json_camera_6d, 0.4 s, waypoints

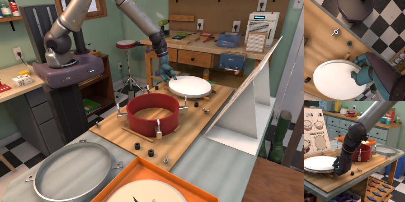R 116 -109 1014, 70 69 -19, -38 59 71, 1, tips 15 41 120, 25 59 123, 5 55 121, -10 40 62, -21 39 55. Base. Camera 469, -5 -86 -50
{"arm": {"position": [0.116, -0.109, 1.014], "rotation": [-0.600, 0.424, -0.678, -0.383, 0.592, 0.709], "gripper": 0.001, "thumb": [0.015, 0.041, 0.120], "index": [0.025, 0.059, 0.123], "middle": [0.005, 0.055, 0.121], "ring": [-0.010, 0.040, 0.062], "little": [-0.021, 0.039, 0.055]}, "base": [0.000, 0.000, 0.000]}

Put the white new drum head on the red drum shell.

{"arm": {"position": [0.114, -0.134, 1.000], "rotation": [-0.598, 0.421, -0.682, -0.194, 0.750, 0.633], "gripper": 0.011, "thumb": [0.015, 0.035, 0.121], "index": [0.024, 0.065, 0.124], "middle": [0.006, 0.062, 0.122], "ring": [-0.010, 0.040, 0.063], "little": [-0.021, 0.039, 0.056]}, "base": [0.000, 0.000, 0.000]}
